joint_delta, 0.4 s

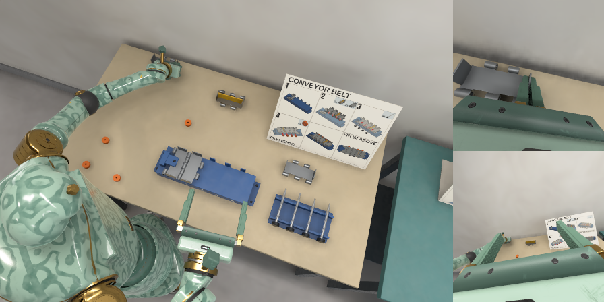R joints 69 63 -13 134 -111 65 8, 420 -185 534, 69 72 -7, 72 -69 -2, 110. L joints 42 46 -32 67 32 -62 -106, 622 567 39, 59 48 -65, 64 -77 0, 3. Torso joints 349. Base. Camera 357 -331 1219, 19 33 -93, 86 -51 0

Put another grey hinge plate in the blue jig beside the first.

R499500501500500500500500 L513525516555549430499497 B500500500
